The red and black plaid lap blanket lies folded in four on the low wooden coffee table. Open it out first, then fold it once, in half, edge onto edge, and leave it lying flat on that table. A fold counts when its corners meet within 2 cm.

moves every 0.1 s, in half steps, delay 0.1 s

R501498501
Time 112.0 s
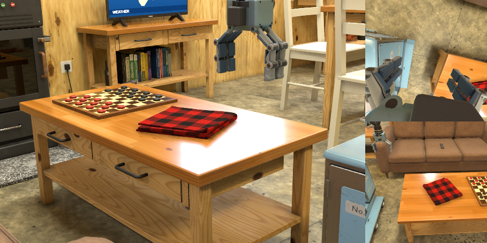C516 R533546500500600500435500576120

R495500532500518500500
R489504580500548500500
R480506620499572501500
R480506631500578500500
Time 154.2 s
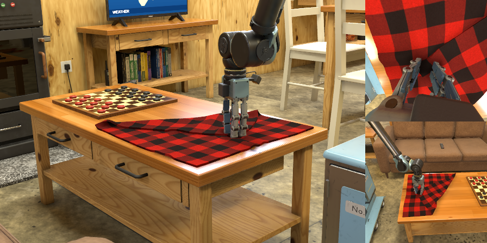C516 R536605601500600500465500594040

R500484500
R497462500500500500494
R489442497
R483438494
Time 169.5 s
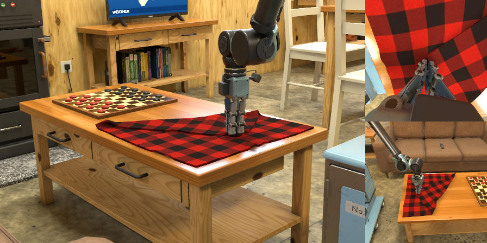C516 R536604601500600501465499594004

hold
R496476507
R490454513
R491458511
hold
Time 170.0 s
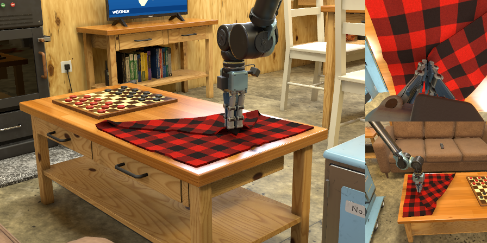C516 R535598602500600500465500594004

R500498503
hold
hold
R474470522499506501500
R448440544499510501500
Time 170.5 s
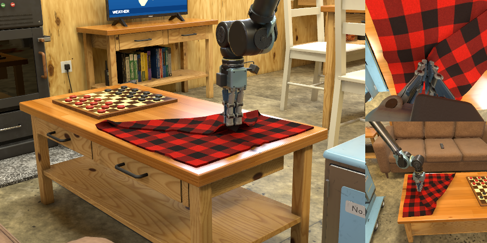C516 R533596604500600500466499594004

R434424561499510499500
R438430571500510500500
R445438581501512501500
R452444591501512501500
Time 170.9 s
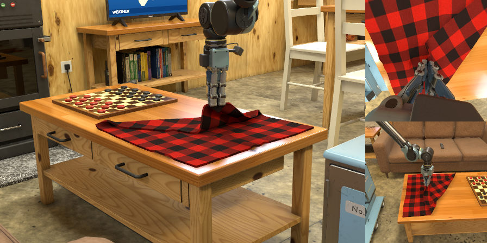C516 R521582617500600499473501596004

R457452600501512501500
R464460607501512501500
R471470611501512501500
R477478614501512501500
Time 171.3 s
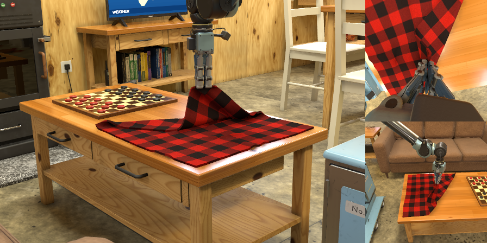C516 R513573637500600499480501598004

R485490617503512500500
R492498619503512500500
R497508612504512501500
R503516603503512503500
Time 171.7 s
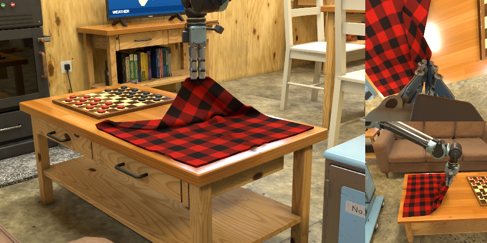C516 R510573662500600499489501599004

R510528602507510504500
R514540606515512507500
R518554605527512510500
R524566599534512515500
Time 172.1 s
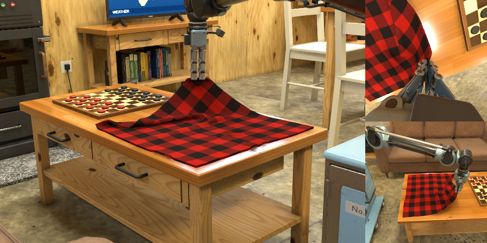C516 R512579679497600507496493600003

R528576590538512516500
R529584575539512518500
R527586560538512516500
R528582549534510515500
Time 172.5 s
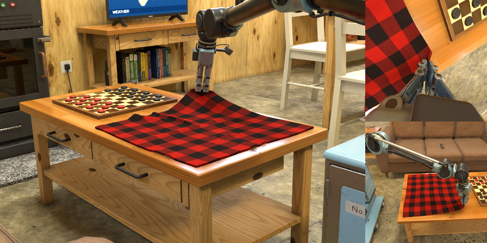C516 R518597696486593534507466594003

R519560534524508510500
R511530517514504506500
hold
hold
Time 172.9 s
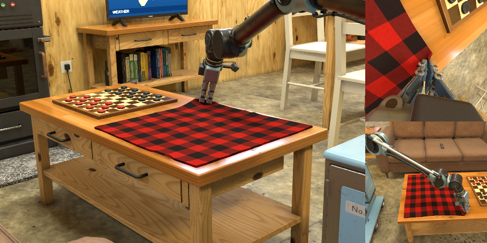C516 R519603699484589542510459590003

hold
R501494501499500499514
R500488500499500499532
R500482500
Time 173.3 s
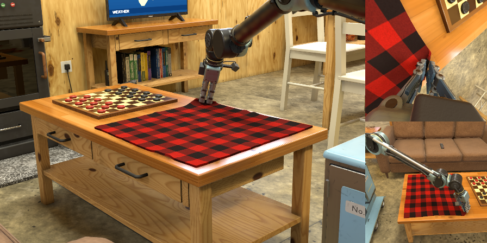C516 R519602699484590542510459591028

R501476501497500500500
R503444511496500499500
R503418520492500497500
R501432516
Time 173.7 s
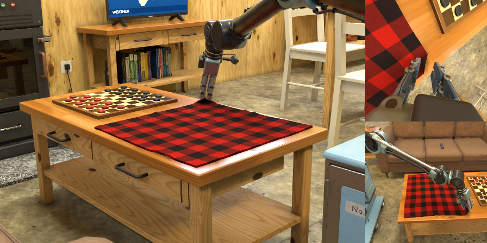C516 R519590701486591538509463592035

hold
hold
hold
hold
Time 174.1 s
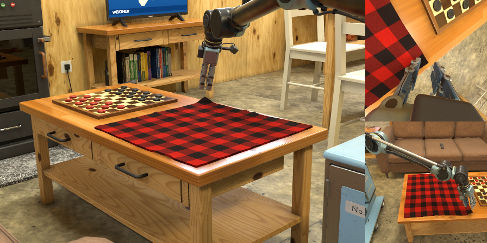C516 R519588701486591538509463592035

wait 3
R539502468477522497500
R575504433456544495500
R598502414444556493500
R593504412444554493500
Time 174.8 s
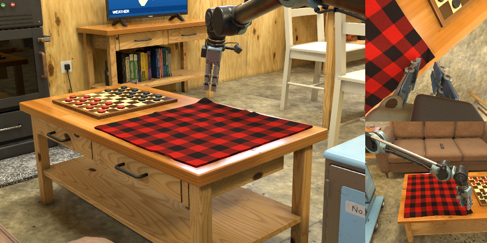C516 R529589693494597523526479594035

R583502419459550495500
R576500426479544498500
R572496428492542500500
R583496419494548500500
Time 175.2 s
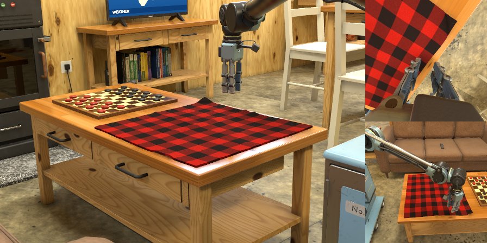C516 R547589675499600502559499581035

R593496407496554499500
R601494400496556499500
R601494400497556500500
R601494400497558500500
